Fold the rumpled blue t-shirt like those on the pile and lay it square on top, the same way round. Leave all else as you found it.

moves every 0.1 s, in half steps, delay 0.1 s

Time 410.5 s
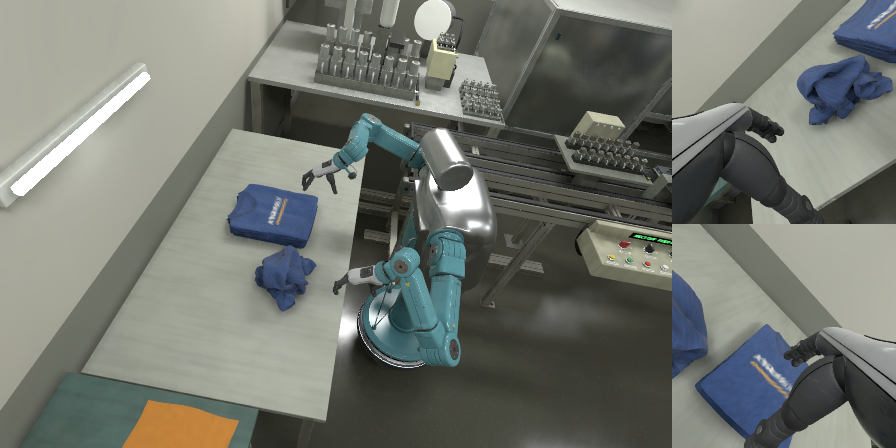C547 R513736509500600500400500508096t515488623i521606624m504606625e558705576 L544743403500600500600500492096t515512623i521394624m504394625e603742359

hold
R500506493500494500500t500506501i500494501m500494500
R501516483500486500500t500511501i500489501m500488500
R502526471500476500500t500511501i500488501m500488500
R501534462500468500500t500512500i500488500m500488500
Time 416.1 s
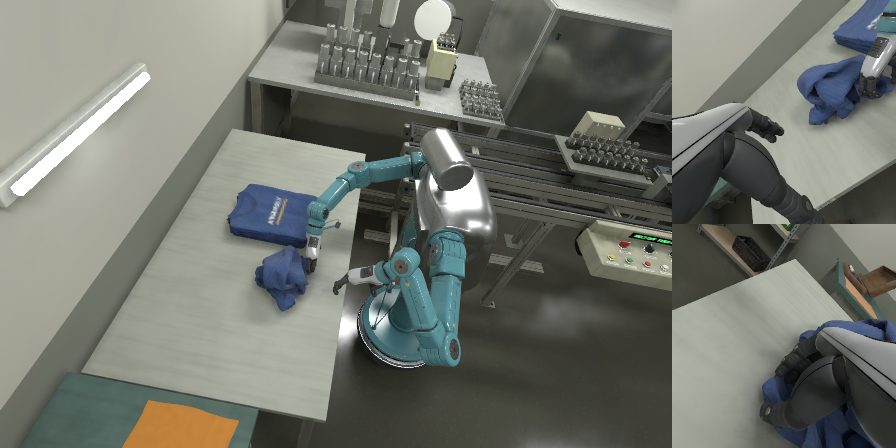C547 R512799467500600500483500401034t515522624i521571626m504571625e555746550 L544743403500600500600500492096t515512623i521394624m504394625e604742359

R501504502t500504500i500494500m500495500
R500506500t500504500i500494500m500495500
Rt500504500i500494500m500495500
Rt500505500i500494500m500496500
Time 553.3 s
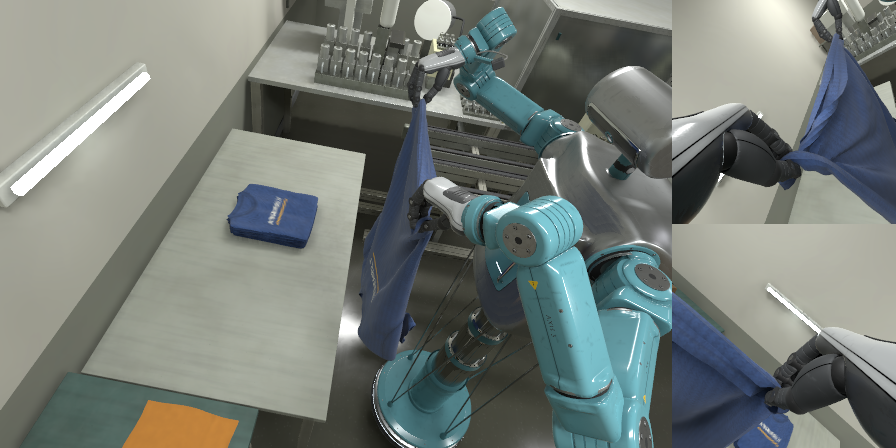C547 R564607455482597486402482499000t516535626i522551626m506550627e617615511 L548607351484595527548531418000t516460625i520448625m506452626e596618276

hold
hold
hold
hold
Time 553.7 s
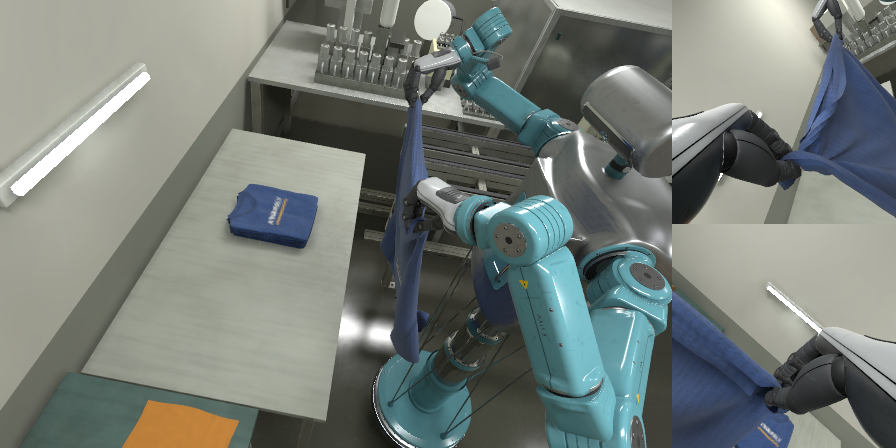C547 R561608455483597486402482499000t516535626i522551626m506550627e616615512 L546608352485595527548531418000t516460625i520448625m506452626e596618276

hold
hold
hold
hold
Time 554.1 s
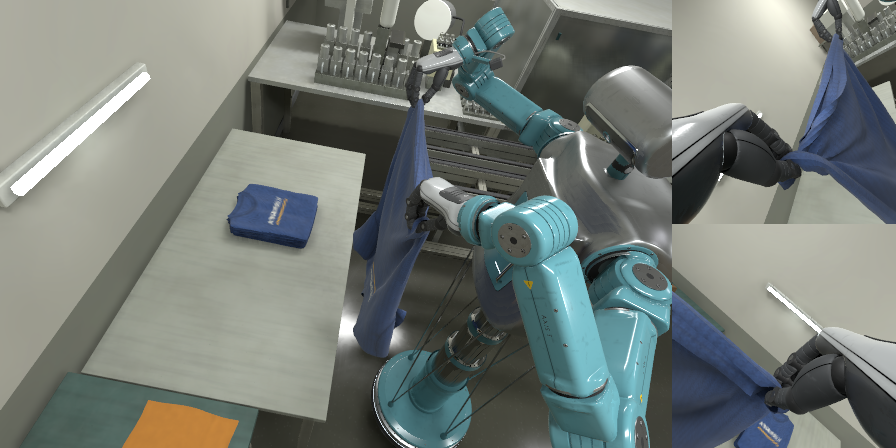C547 R562608455482597486402482499000t516535626i522551626m506550627e616615512 L546608352485595527548531418000t516460625i520448625m506452626e596618276

hold
hold
R498502501
R498506501 L498506501e498508501
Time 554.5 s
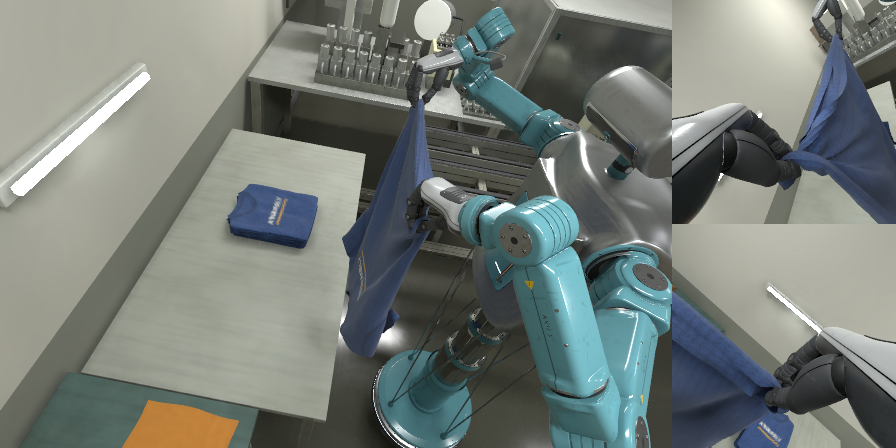C547 R562608455482597486402482499000t517535626i522551626m506550627e616615512 L546608352485595527548531418000t516460625i520448625m506452626e596618276

R500512500e496514498 L500512500e495518503
R502518499e495524496 L502518499e493528504
R500524500e495530496 L500524500e491532505
R500532500e496536498 L500532500e491540505
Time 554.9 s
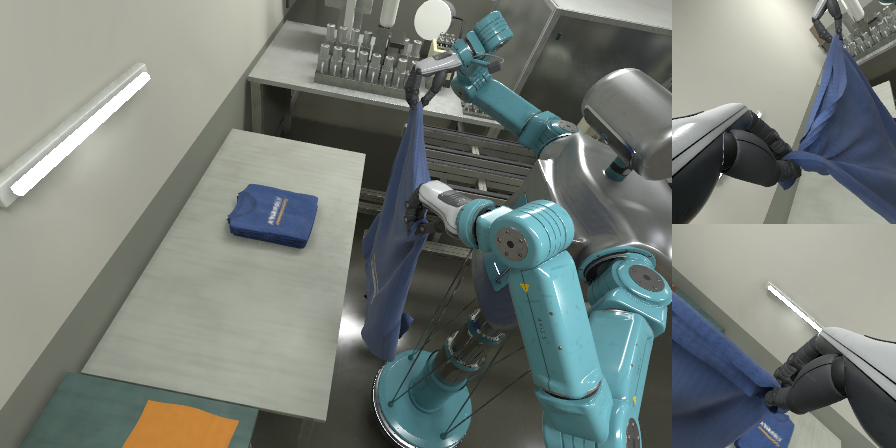C547 R562611455482597486402482499000t516535626i522551626m506550627e616620511 L547611352485595527548531418000t516460625i520448625m506452626e595623276

R500536500e496540498 L498536501e493544504
R500544500e495546499 L500544500e496548505
R500548500e498548501 L500550500e498550501
R500552500e499550503 L500552500e499552498
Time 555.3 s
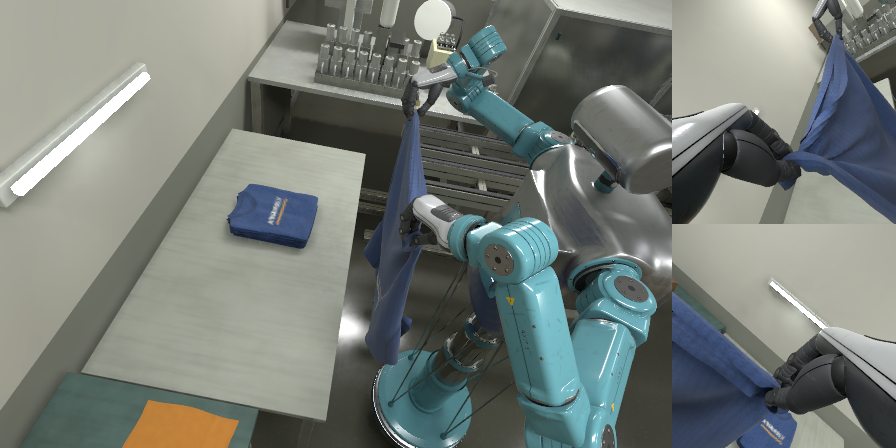C547 R562620455482597486402482499000t516535626i522551626m506550627e615629511 L546619352485595527548531418000t516460625i520448625m506452626e594633277

R500552500e498552501 L499552498e497554502
R500548500e496550500 L500546500e493550504
R500544500e495546499 L500544500e495548503
R500536500e495538499 L500536500e495540503
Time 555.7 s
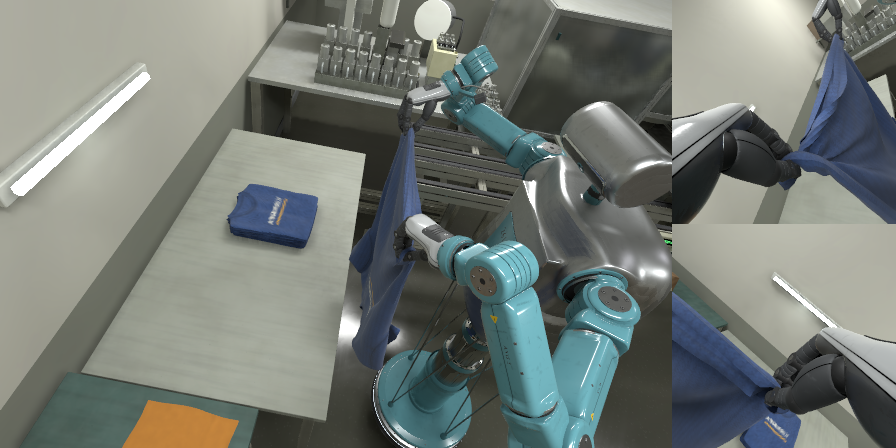C547 R562631455482597486402482499000t516535626i522551626m506550627e614640511 L546630352485595527548531418000t516460625i520448625m506452626e593644277

R500528500e497530499 L500530500e494532501
R500536500e496538500 L500536500e496540500
R498544501e496546500 L500544500e496548500
R498548501e495548499 L500548500e494550501
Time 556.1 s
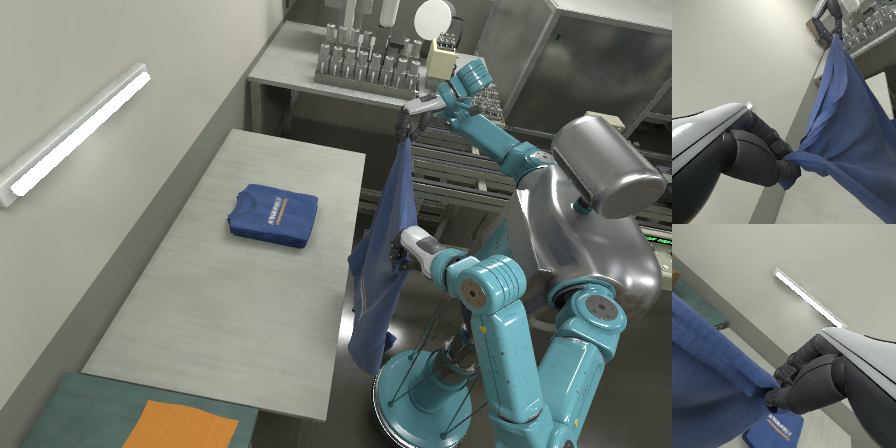C547 R562638455482597486402482499000t516535626i522551626m506550627e613648511 L546638352485595527548531418000t516460625i520448625m506452626e592653277

R500546500e493548500 L500546500e494550501
R502546499e493548500 L500546500e494550501
R500546500e494548501 L500546500e494550501
R500548500e494548501 L499548498e494550501
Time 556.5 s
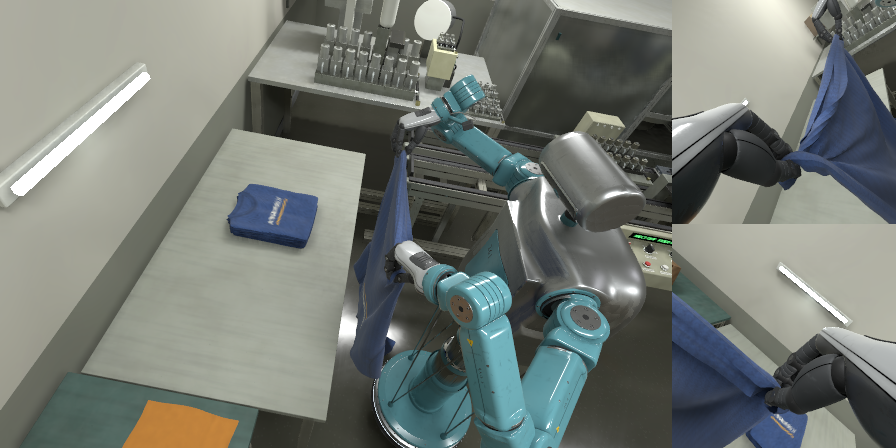C547 R562649455482597486402482499000t516535626i522551626m506550627e612658511 L546648352485595527548531418000t516460625i520448625m506452626e591664278

R500548500e494548501 L499548498e494550501
R500544500e493546500 L500546500e494548501
R498538501e493540500 L500538500e494540501
R500538500e493538500 L500536500e494538501
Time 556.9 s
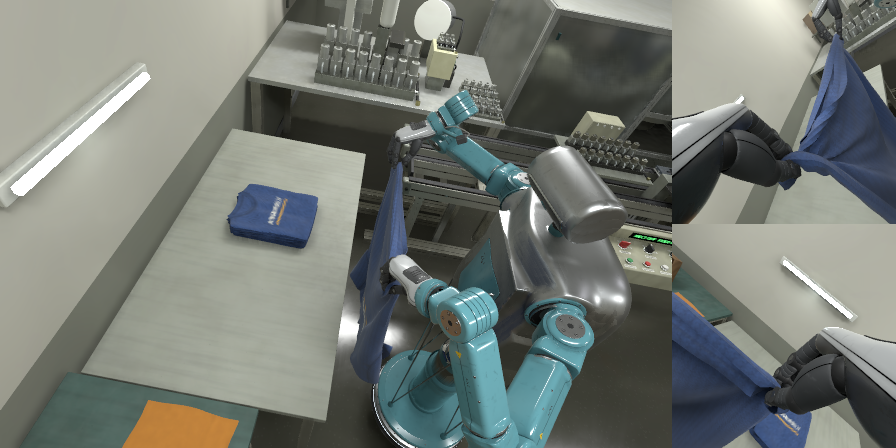C547 R562658455482597486402482499000t516535626i522551626m506550627e611668511 L546658352485595527548531418000t516460625i520448625m506452626e590674278

R500540500e494538501 L500538500499500498500e494540501
R500536500e494536501 L500538500e494538501
R501532502e493534500 L500534500e495538499
R500538500e491538501 L500538500e495542499
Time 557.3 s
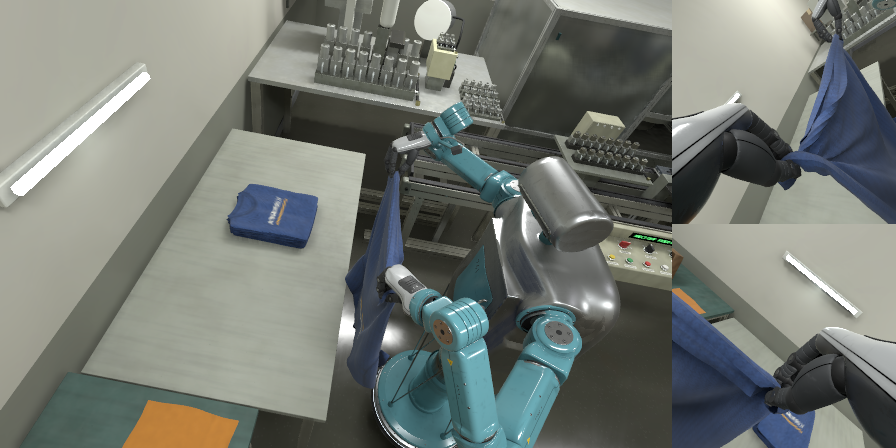C547 R561666455482597486402482499000t516535626i522551626m506550627e609676512 L546666352485595527548531418000t516460625i520448625m506452626e589682278

R500546500e491544501 L500544500e493548500
R498544501e489544502 L499544498e491548501
R498542501499500498500e488544500 L500542500e491548501
R500542500e489544502 L500542500e493546500
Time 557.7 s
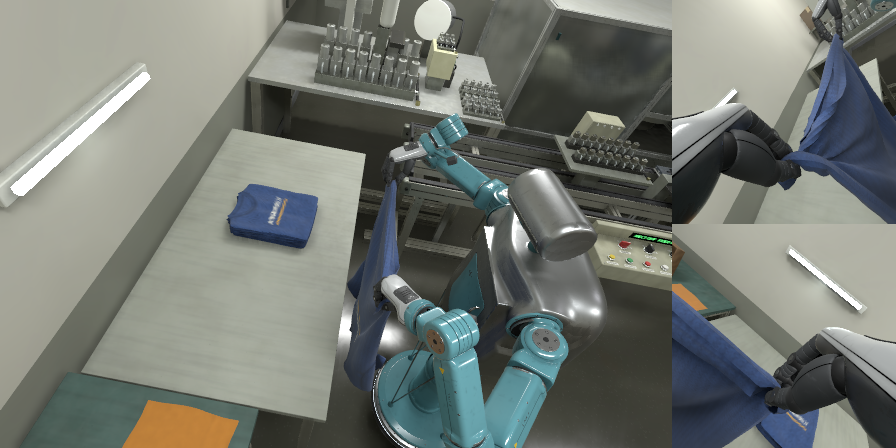C547 R561675455483597486402482499000t516535626i522551626m506550627e607686512 L546675352485595527548531418000t516460625i520448625m506452626e587692278

R500540500e489540502 L500540500e493544500
R500544500e490542503 L500544500e493546500
R500544500e489544502 L500544500e493548500
R500538500e489540502 L498540501e493542500
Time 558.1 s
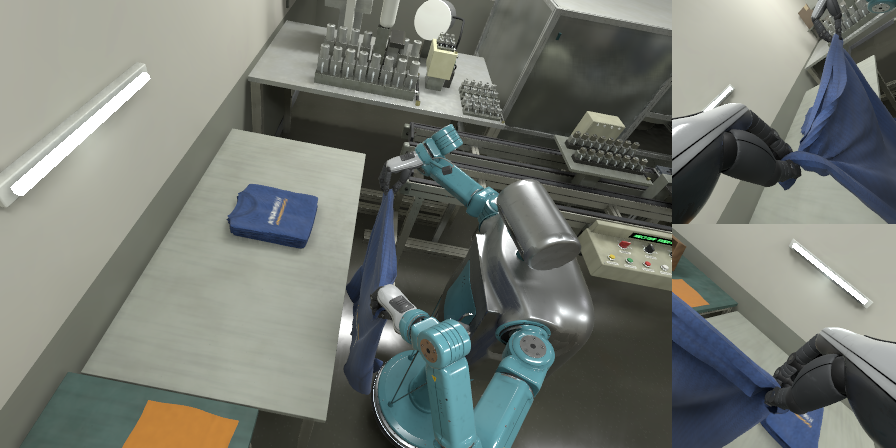C547 R561685455483597486402483499000t516535626i522551626m506550627e605695512 L546684352485595527548531418000t516460625i520448625m506452626e585702278

R500536500e489536502 L500536500e493538500
R500538500e489536502 L500536500e490540499
R500540500e488540503 L500540500e488544500
R500544500e488544503 L500544500e490550499
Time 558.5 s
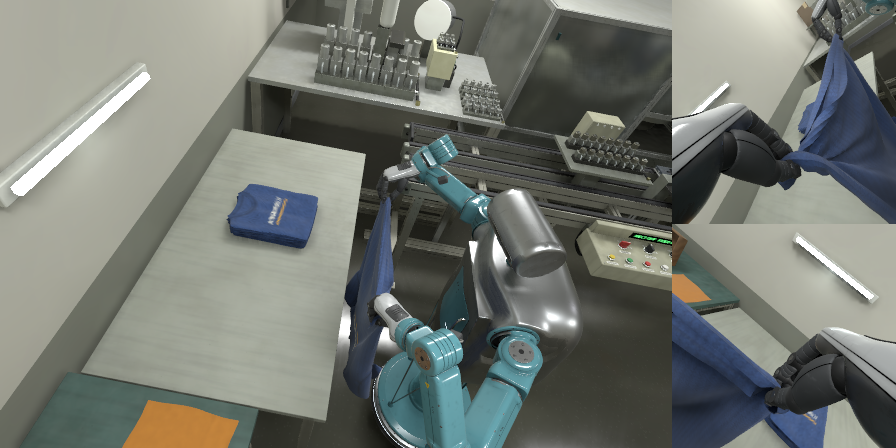C547 R561693455483597485402483499000t516535626i522551626m506550627e603703513 L546692352485595527548531418000t516460625i520448625m506452626e583710277

R501542502e488542503 L502540499e490546499
R503540501e487540501 L502540499e490544499
R502538499e485538502 L500540500e488544500
R500534500e484534500 L500536500e485542502
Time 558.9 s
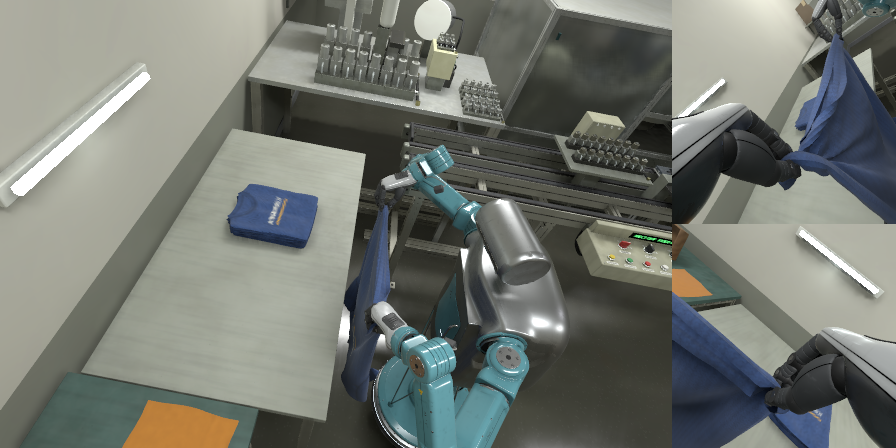C547 R562702455483597485402483499000t516535626i522551626m506550627e600712513 L546701352485595527548531418000t516460625i520448625m506452626e581720277

R500528500e484530500 L502528499e484538505
R502522499500500500500e488522500 L502520499e488528503
R503514501e494514501 L502514499e494520501
R503510501 L502510499500500500500e499512498
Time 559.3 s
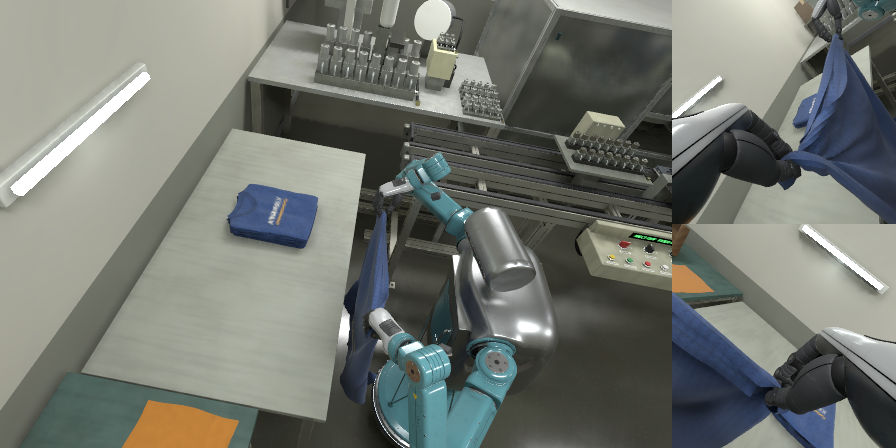C547 R562707455483597486402482499000t516535626i522551626m506550627e597717513 L546707352485595527548531418000t516460625i520448625m506452626e579726278

L501504502e498504501
hold
R500500500
hold
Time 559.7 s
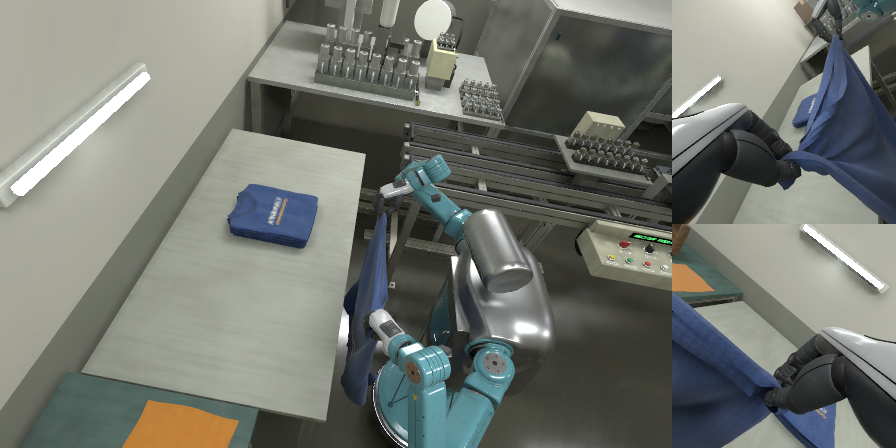C547 R562708455483597486402482499000t516535626i522551626m506550627e597717513 L546707352485595527548531418000t516460625i520448625m506452626e578727278

hold
hold
hold
hold
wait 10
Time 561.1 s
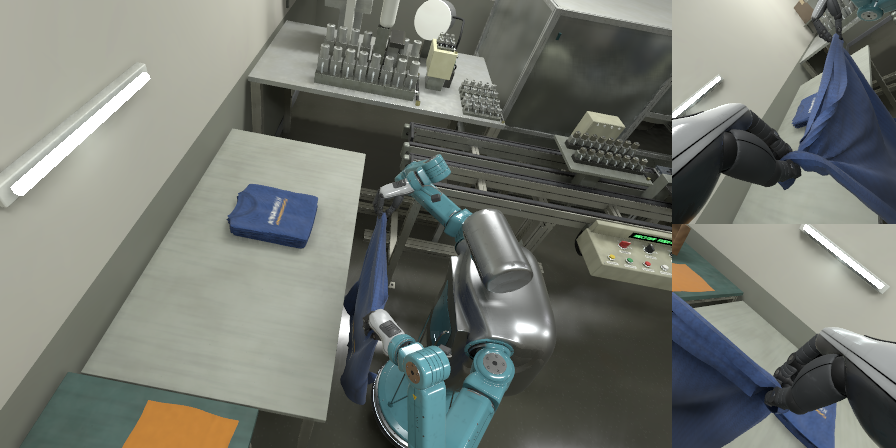C547 R562708455483597486402483499000t516535626i522551626m506550627e597717513 L546708352485595527548531418000t516460625i520448625m506452626e579727278

R486510504501500502500e513502511 L487510501501500502500
R469522507502502503500e523506519 L469524502501498502500
R453534507502502503500e527508521 L452534505504496502500
R444540508502504503500e528502520 L443542506504496502500
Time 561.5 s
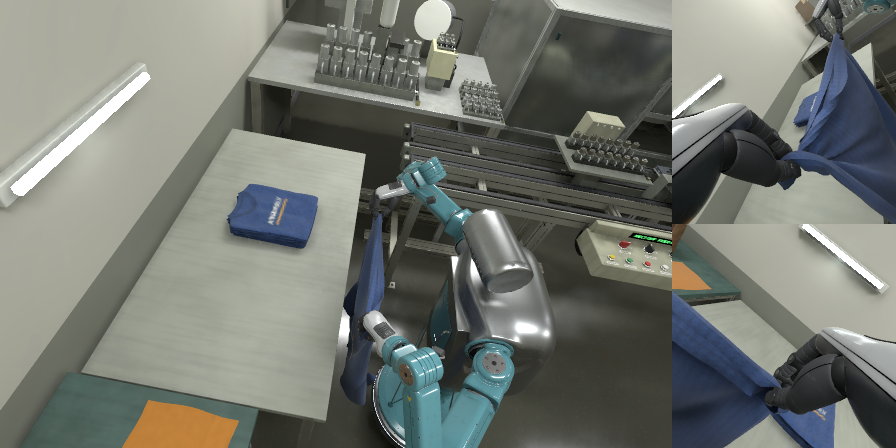C547 R556712456481597487402481500000t516535626i522551626m506550627e601718516 L541712352483595528549533419000t516460625i520448625m506452626e579730278

R441544510502504503500e525506518 L441546507504496502500
R442546511503504505500 L443546506502496503500
R442548511503504505500 L443546506502496503500
R441548510503504505500 L443548506504496502500
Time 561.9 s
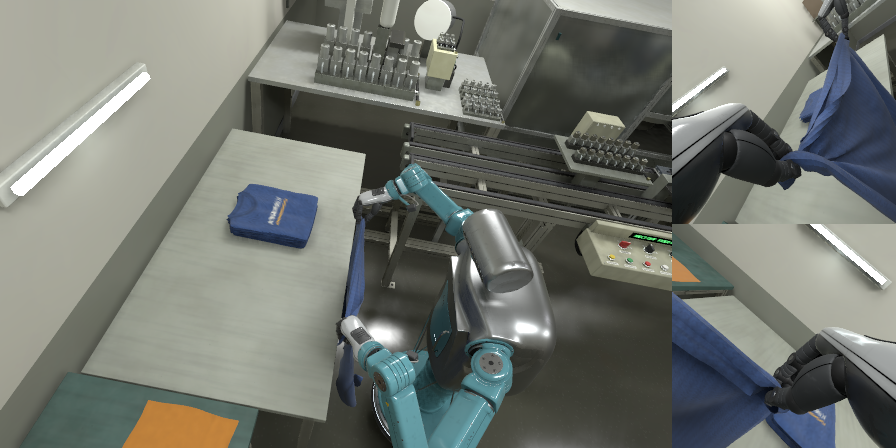C547 R544722458478597490402479503000t516535626i522551626m506550627e603721518 L528721354481594530550535421000t516460625i520448625m506452626e578736279

R442548509 L443550506505496504500
R445548509503502505500 L446548507505496504500
R445548509503504505500 L446548507504496502500
R447550508503504505500 L446552507502496503500
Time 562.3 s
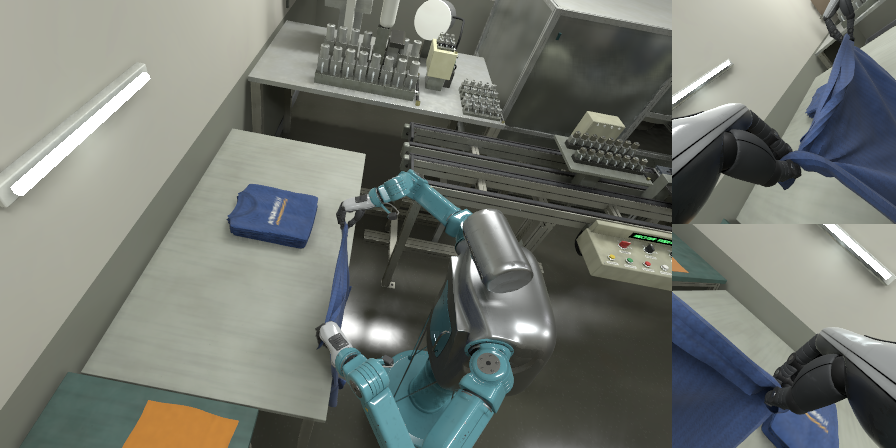C547 R531732460476597492403476504000t516535626i522551626m506550627e602727517 L516732355479592532552539424000t516460625i520448625m506452626e577742282

R449552507502504503500 L447554506502496503500
R450554506502504503500 L450552506504496502500
R450554506503504505500 L450554506504496502500
R450556506503502505500 L451558508503496505500
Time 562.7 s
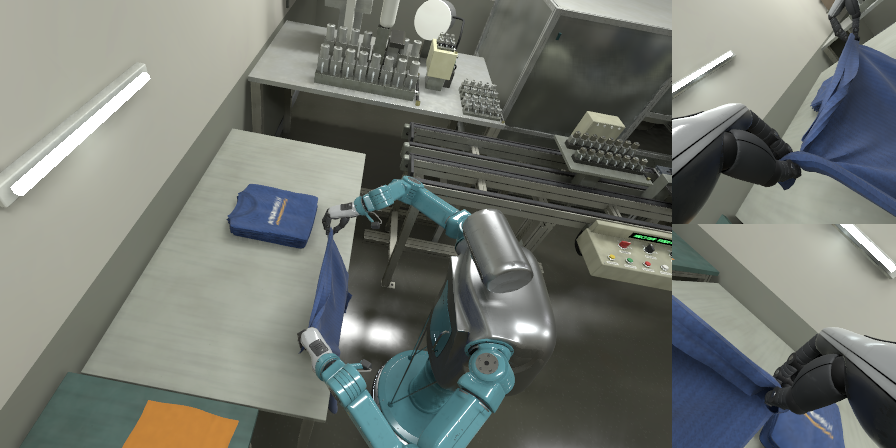C547 R520743462473596495404474507000t516535626i522551626m506550627e600733515 L505743357476591534553541426000t516460625i520448625m506452626e576748286

R451558508503502505500 L451558508503496505500
R453558507502504503500 L453556507504496502500
R453556507502504503500 L452556505504496502500
R451556508503504505500 L452558505502496503500
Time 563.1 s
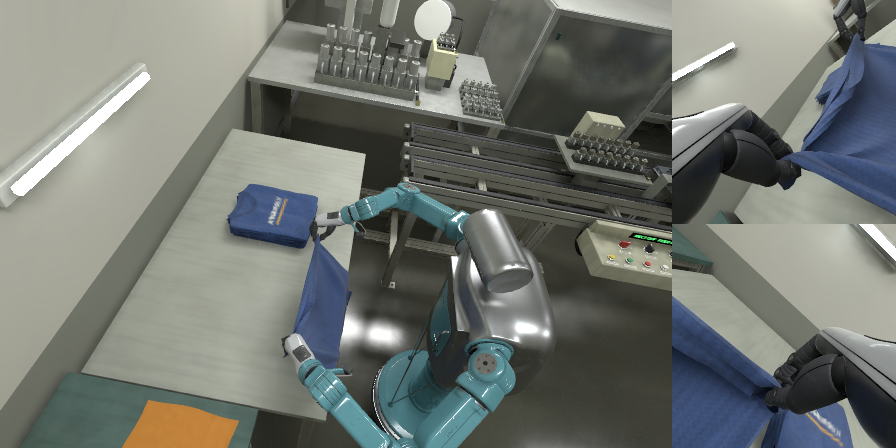C547 R510755463471596497405471508000t516536626i522551626m506550627e597740511 L494756359473590535554544428000t516460625i520448625m506452626e574754291

R450556506 L450556506502496503500
R450556506502502503500 L449554507504496502500
R449554507503504505500 L449554507504496502500
R449552507503504505500 L449552507502496503500
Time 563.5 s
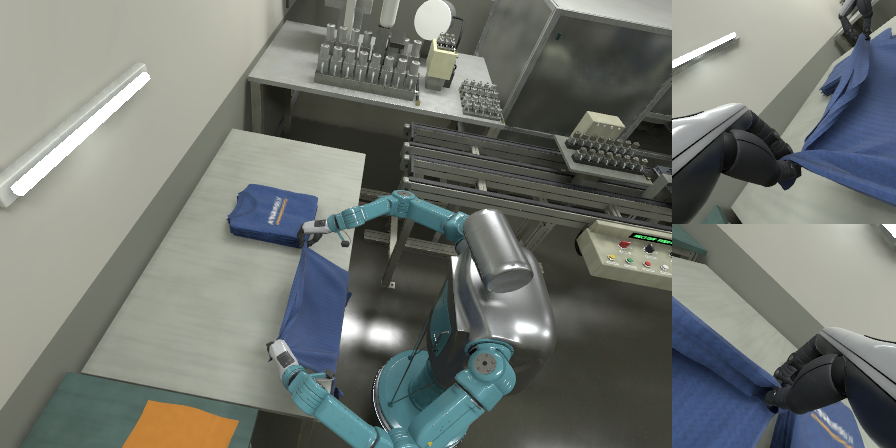C547 R499767465468595500406469510000t516536626i522551626m506550627e594745507 L483767360471588537555547431000t516460625i520448625m506452626e571758298

R447548508503504505500 L446548507503496505500
R444548508503504505500 L444546508505496504500
R442546509503504505500 L441546507504494502500
R442546509503504505500 L441546507502494503500
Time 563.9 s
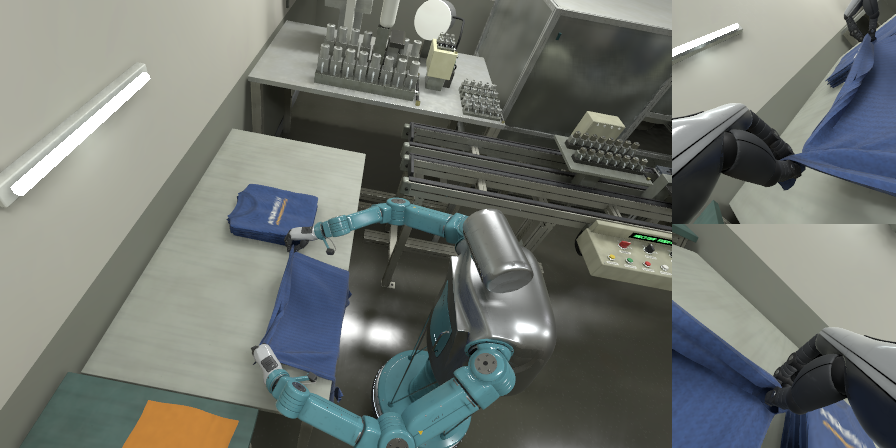C547 R487778467466594503407466512000t516536626i522551626m506550627e589749499 L472778362468587539556550434000t516460625i520448625m506452626e566760309

R447540508503504505500 L446540507503496505500
R452536505503504505500 L450536506502496503500
R461528505 L461528505501496502500
R473520505502502503500 L472520503501496502500
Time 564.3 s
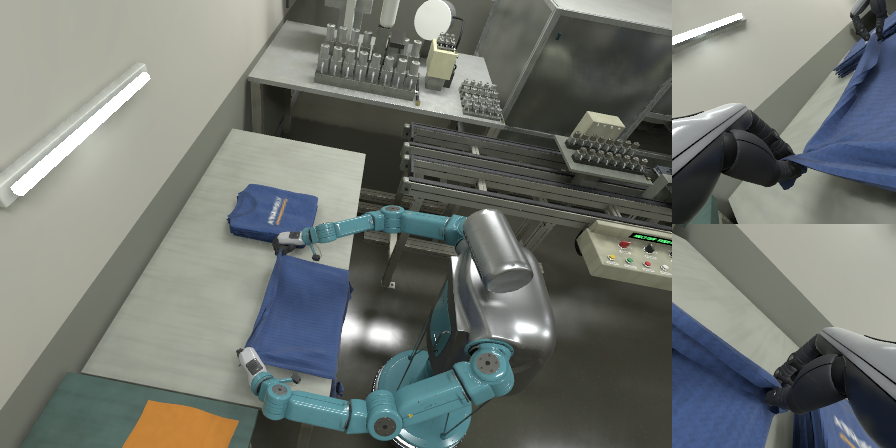C547 R477786468464593505408463513000t516536626i522551626m506550627e584751491 L461785364466585540556552436000t516460625i520448625m506452626e560755321

R486508504 L485510502
L496504500
R499500498
hold
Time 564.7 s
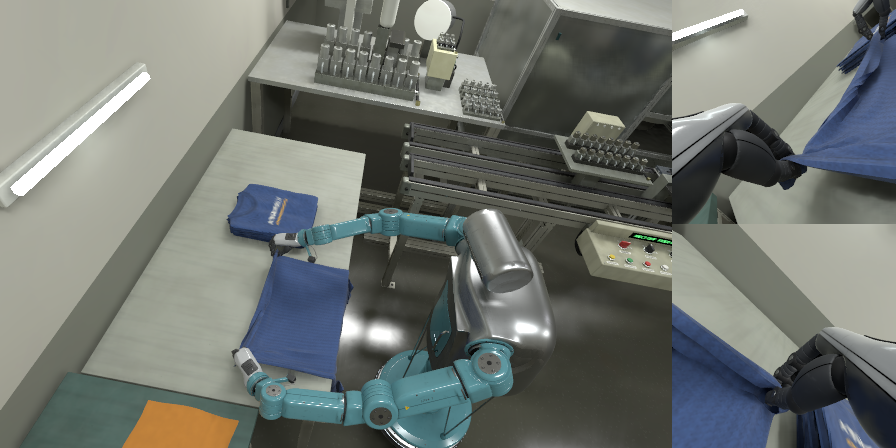C547 R475787469463593506408462514000t516536626i522551626m506550627e584751489 L459787364464585539556553437000t516460625i520448625m506452626e558753324

hold
hold
hold
hold
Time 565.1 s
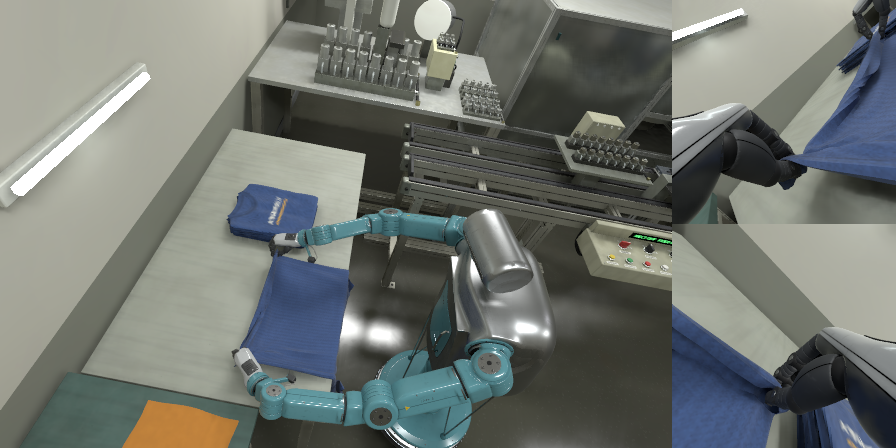C547 R475787468463593506408462514000t516536626i522551626m506550627e584751489 L459787364464585539556553437000t516460625i520448625m506452626e558753324

hold
hold
hold
hold
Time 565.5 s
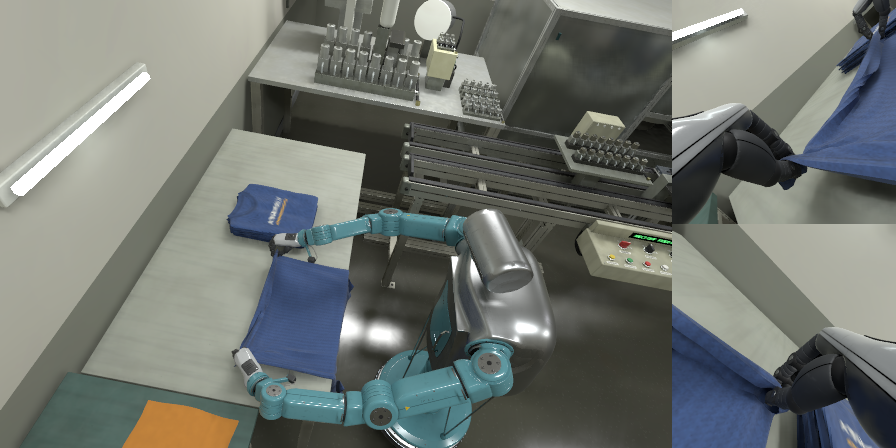C547 R475787468463593506408462514000t516536626i522551626m506550627e584751489 L459787364464585539556553437000t516460625i520448625m506452626e558753324

hold
hold
hold
hold
hold
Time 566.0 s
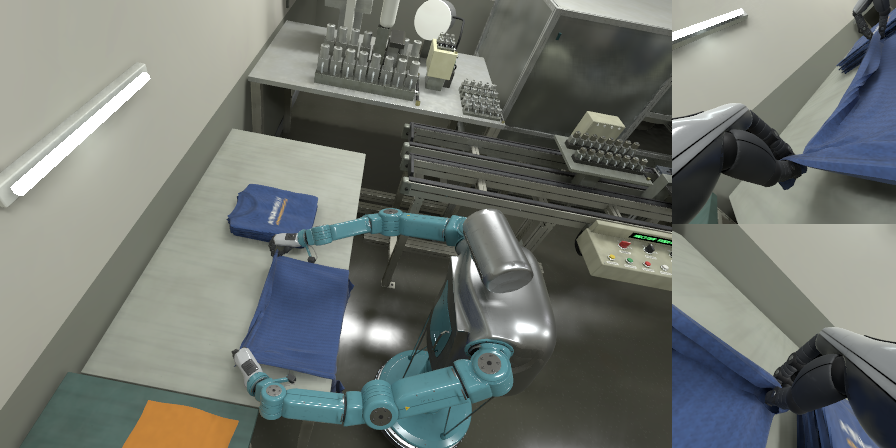C547 R475787468463593506408462514000t516536626i522551626m506550627e584751489 L459787364464585539556553437000t516460625i520448625m506452626e558753324

hold
hold
hold
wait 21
B504500500
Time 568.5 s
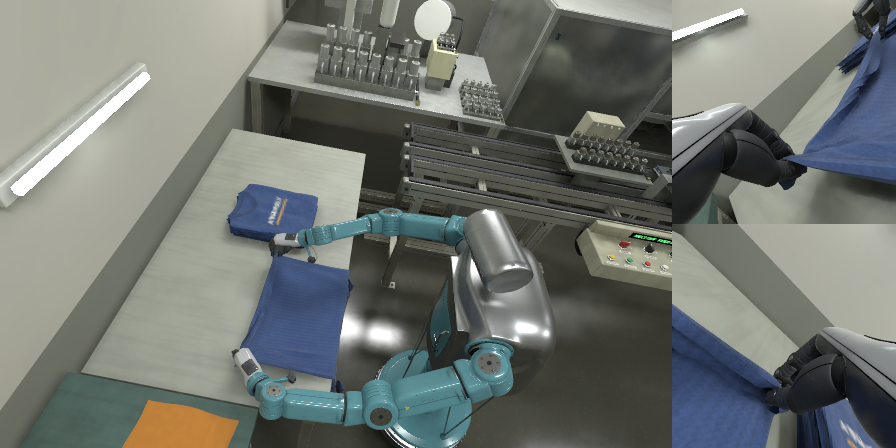C547 R475787468463593506408462514000t516536626i522551626m506550627e584751489 L459787364464585539556553437000t516460625i520448625m506452626e558753324

B514500500
B526500500
B538500500
B548500500
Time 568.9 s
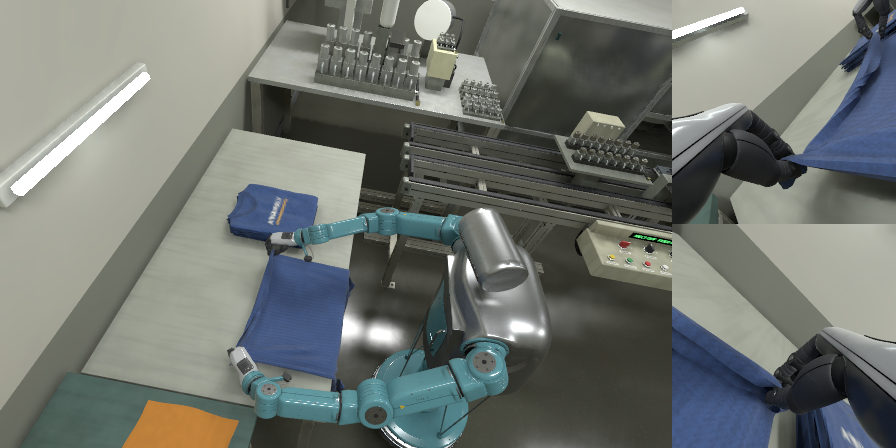C547 R467786470463593506408462514000t516536626i522551626m506550627e573751490 L452787365464585539556553437000t516460625i520448625m506452626e548753325

B555500500
B560500500
B563500500
B564500500
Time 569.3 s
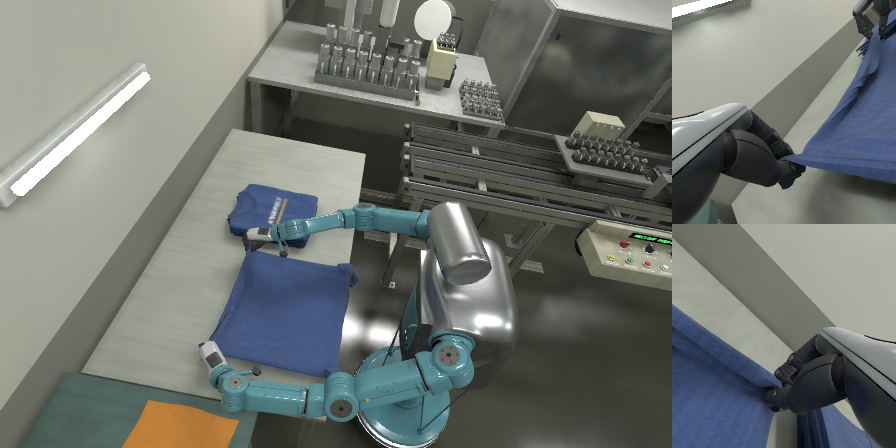C547 R443787474463593506408462514000t516536626i522551626m506550627e548751494 L427787369464585539556553437000t516460625i520448625m506452626e523753329

B561500500
B556500500
B549500500
B541500500
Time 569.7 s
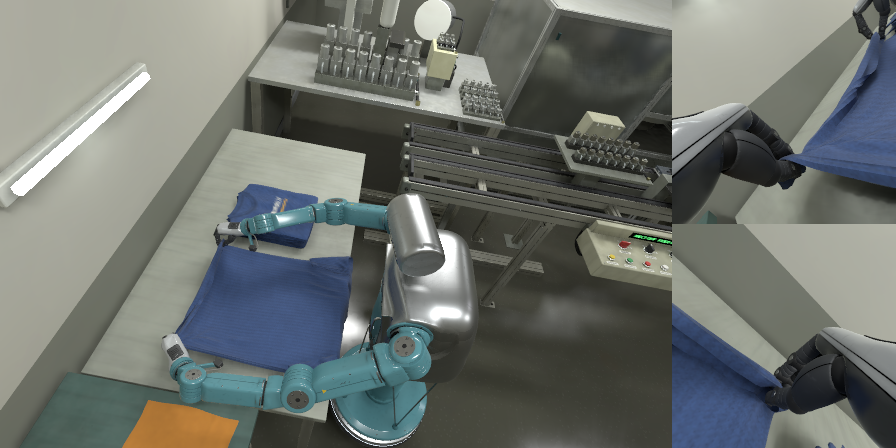C547 R416787478463593506408462514000t516536626i522551626m506550627e523751498 L401787373465585539556553437000t516460625i520448625m506452626e498753333

B530500500
B518500500
hold
hold
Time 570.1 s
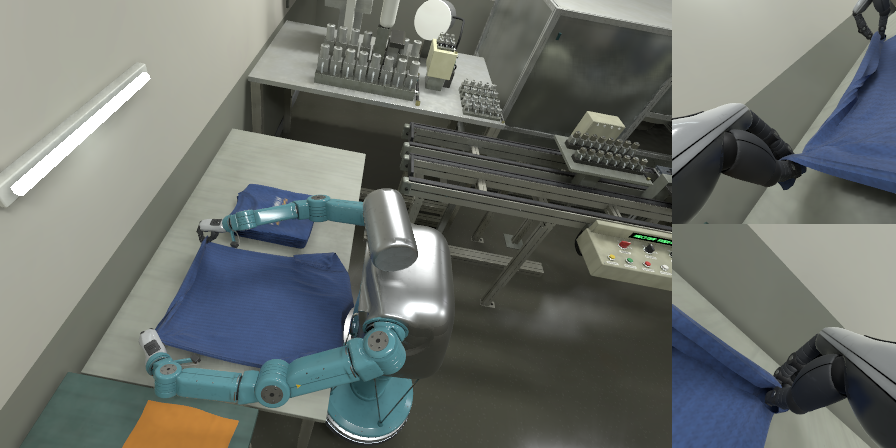C547 R405787479463593506408462514000t516536626i522551626m506550627e514751500 L389787375465585539556553437000t516460625i520448625m506452626e489753334

hold
hold
hold
hold
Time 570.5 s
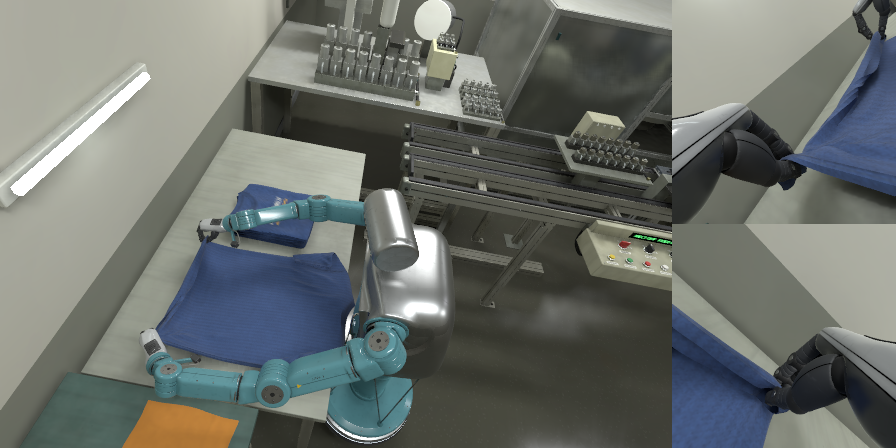C547 R406787479463593506408462514000t516536626i522551626m506550627e514751500 L390787375464585539556553437000t516460625i520448625m506452626e489753334

hold
hold
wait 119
R494504501 L494504501500492500500
R488508503499500503500 L488508503500484500500
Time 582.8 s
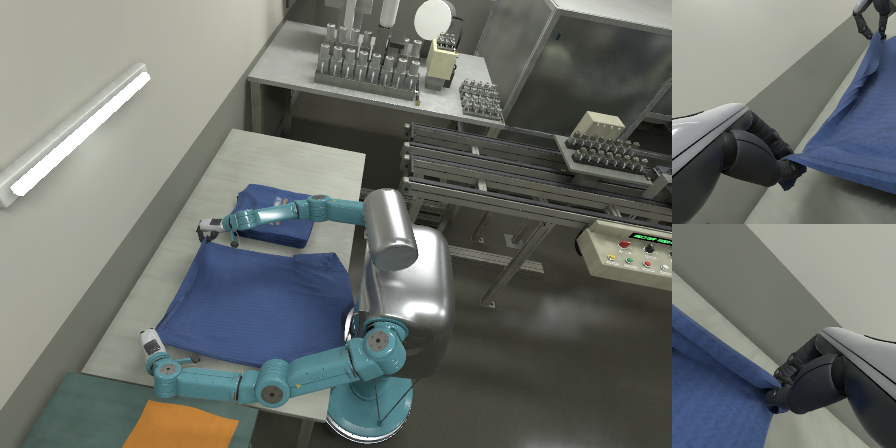C547 R405787479463593506408462514000t516536626i522551626m506550627e514751499 L389787375464585539558553438000t517460625i520448626m506452626e489754334

R480512502500500504500 L481512504500478500500
R477516504501500506500 L480514505500474500500
R477516504501500506500 L478516506501470502500
R477516504501500506500 L475514505501470502500
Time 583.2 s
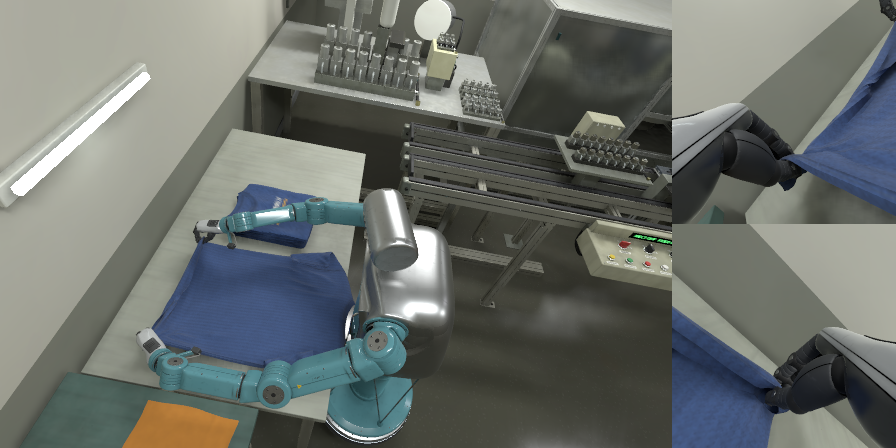C547 R400790480460591507410459513000t516536626i522551626m506550627e512752495 L385790375457585531568553449000t517460625i520448626m506452626e491757335

R475514505501500506500 L476514507501470502500
R475514505500500507500 L475514505501470502500
R477514504500500507500 L478514506501472502500
R479514503 L480510505501476502500
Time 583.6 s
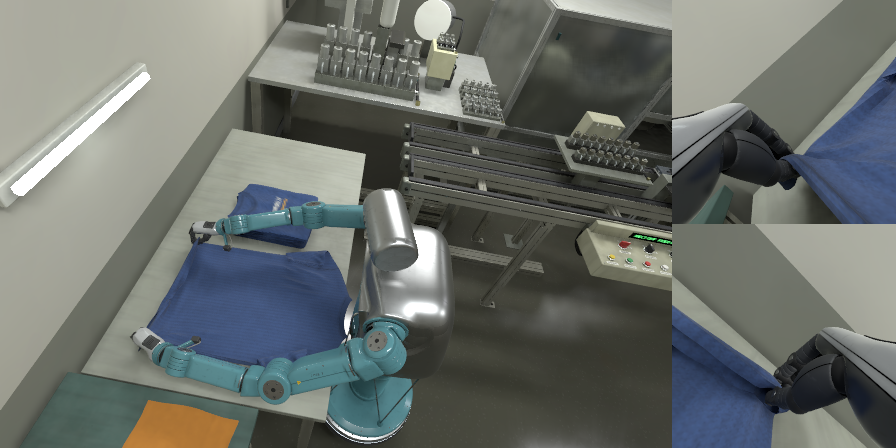C547 R395793481455589507412455513000t516536626i522551626m506550627e509751488 L380793376451584522577554465000t517460625i520448626m506452626e491758339

R485510502502500503500 L484508505500482500500
R489506502 L488508503500486500500
R495504503499500503500
hold
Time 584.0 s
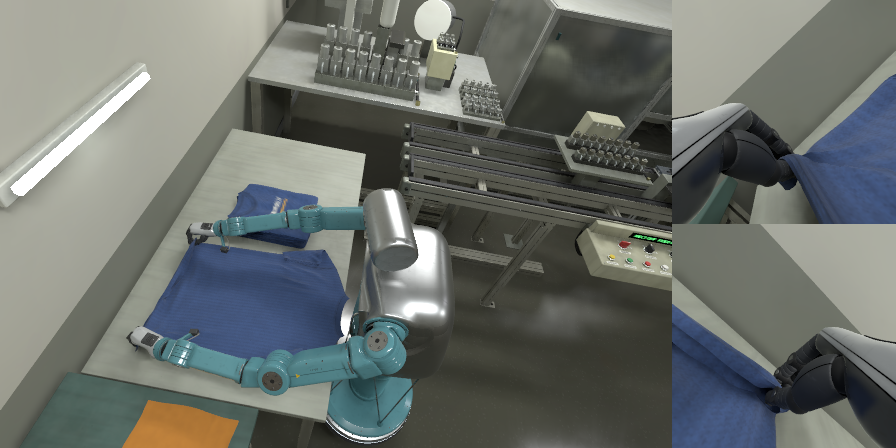C547 R393795482454588507413453513000t516536626i522551626m506550627e507750483 L377794377448584518580554473000t517460625i520448626m506452626e490758344

R500500500500500500500
hold
R500500500
hold
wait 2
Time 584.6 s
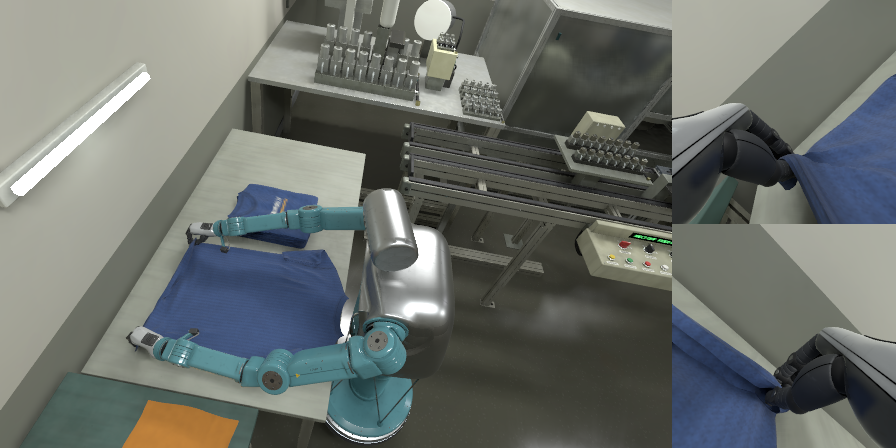C547 R393795482454588507413453513000t516536626i522551626m506550627e507750483 L377794377448584517580554473000t517460625i520448626m506452626e490758344

Rt502531487i497484492m499489493 Lt501473487i499517492m499509494
Rt500515494i498497497m499501497 Lt500489494i500503497m498497498
Rt499495499i499512500m498512500 Lt498509499i500489500m498485500
Rt499487499i499515500m499514499 Lt497515500i500485501m497480500
Rt499484500i500516500m499514499 Lt498518500i500483500m498482500
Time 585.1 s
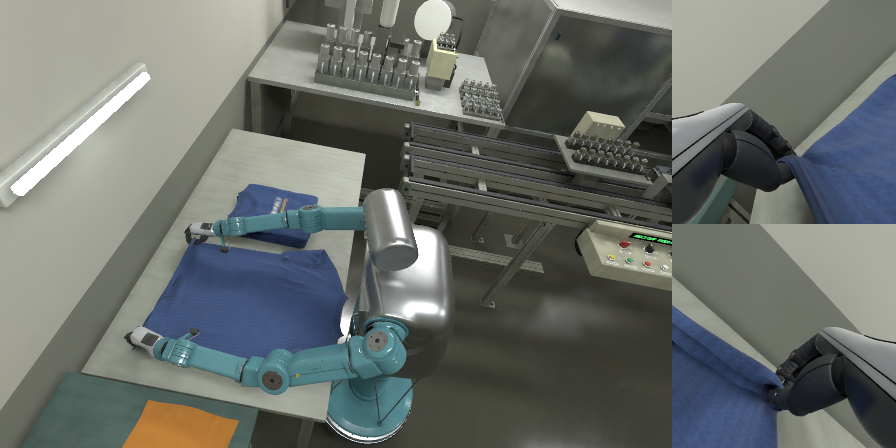C547 R393795482454588507413453513012t515533624i521561626m504560626e507750483 L377794377448584517580554473011t516466624i521439625m505440625e490758344

Rt500490500i500509500m500510499 Lt499511500i500490500
Rt500497500i500503500 Lt500503500i500496500m500497500
Rm500502500
Li500501500
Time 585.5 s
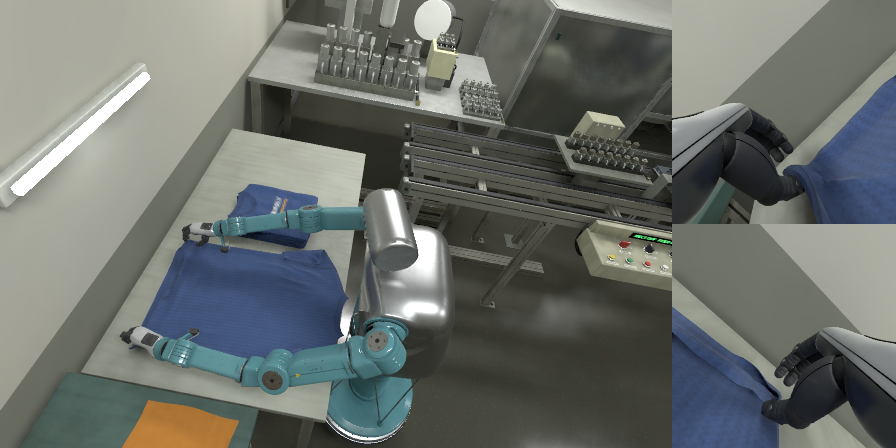C547 R393795482454588507413453513031t515524624i521570626m504570625e507750483 L377794377448584517580554473030t515476624i521430626m504431625e490758344

hold
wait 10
R498486508 L498498478
R498468515 L499494454
R499454517 L501486443
